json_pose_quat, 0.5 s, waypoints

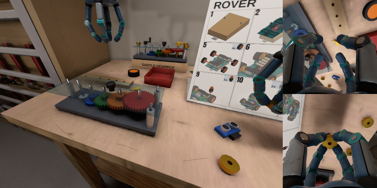R 390 -118 86, -1 0 -100, -93 38 1, 18, tips 0 -16 123, 16 0 123, 0 15 123, -16 0 123. L 426 284 173, 0 0 -100, 86 50 0, 36, tips 0 25 123, 24 0 123, 0 -25 123, -25 0 123. Base. Head 26 33. Camera 157 39 197, 75 37 -55, 44 -90 0
{"right": {"position": [0.390, -0.118, 0.086], "rotation": [0.004, 0.559, -0.829, -0.002], "gripper": 0.018, "thumb": [0.000, -0.016, 0.123], "index": [0.016, 0.000, 0.123], "middle": [0.000, 0.015, 0.123], "ring": [-0.016, 0.000, 0.123]}, "left": {"position": [0.426, 0.284, 0.173], "rotation": [0.002, -0.498, -0.867, 0.000], "gripper": 0.036, "thumb": [0.000, 0.025, 0.123], "index": [0.024, 0.000, 0.123], "middle": [0.000, -0.025, 0.123], "ring": [-0.025, 0.000, 0.123]}, "base": [0.000, 0.000, 0.000], "head": [0.454, 0.577]}

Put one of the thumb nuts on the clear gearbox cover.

{"right": {"position": [0.379, -0.028, 0.108], "rotation": [0.004, 0.765, -0.644, -0.001], "gripper": 0.004, "thumb": [0.000, 0.000, 0.113], "index": [-0.007, 0.000, 0.108], "middle": [0.000, -0.009, 0.108], "ring": [0.010, 0.000, 0.108]}, "left": {"index": [0.025, 0.000, 0.123], "ring": [-0.024, 0.000, 0.123]}, "base": [0.000, 0.000, -0.001]}
